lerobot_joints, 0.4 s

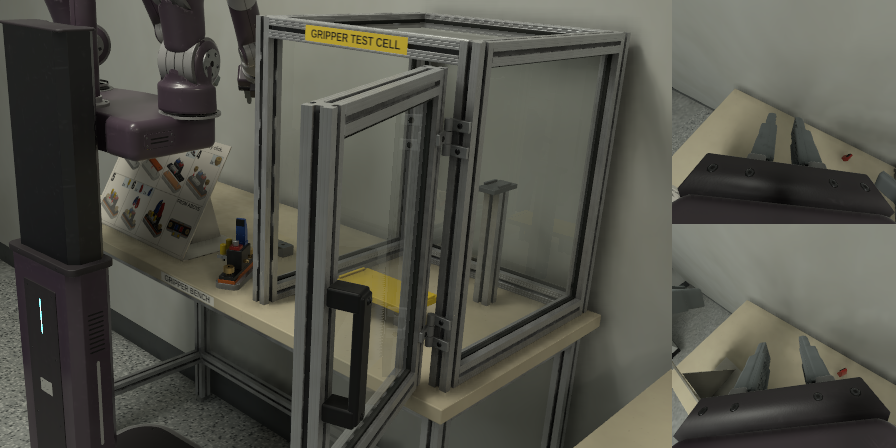R joints -15 -13 65 100 135 28 25, 451 -7 358, 59 51 -63, 65 -76 0, 42. L joints -16 -19 56 117 -131 32 -24, 443 174 384, 76 20 -62, 25 -97 0, 24. Torso joints 894. Base. Camera -1028 -1472 711, 74 59 -32, 64 -77 4
{"right_j1.pos": -15.0, "right_j2.pos": -13.2, "right_j3.pos": 65.2, "right_j4.pos": 100.4, "right_j5.pos": 135.2, "right_j6.pos": 28.3, "right_j7.pos": 24.8, "right_grip.pos": 45, "left_j1.pos": -15.7, "left_j2.pos": -19.0, "left_j3.pos": 56.4, "left_j4.pos": 117.3, "left_j5.pos": -131.4, "left_j6.pos": 31.9, "left_j7.pos": -24.2, "left_grip.pos": 25, "t1.pos": 894.0, "forward.pos": 0.0, "left.pos": 0.0, "turn_left.pos": 0.0}

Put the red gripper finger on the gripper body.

{"right_j1.pos": -11.3, "right_j2.pos": -6.5, "right_j3.pos": 65.1, "right_j4.pos": 97.9, "right_j5.pos": 132.7, "right_j6.pos": 32.7, "right_j7.pos": 22.3, "right_grip.pos": 45, "left_j1.pos": -15.6, "left_j2.pos": -18.6, "left_j3.pos": 57.0, "left_j4.pos": 116.7, "left_j5.pos": -131.9, "left_j6.pos": 32.1, "left_j7.pos": -23.7, "left_grip.pos": 25, "t1.pos": 896.6, "forward.pos": -0.1, "left.pos": 0.1, "turn_left.pos": 0.0}
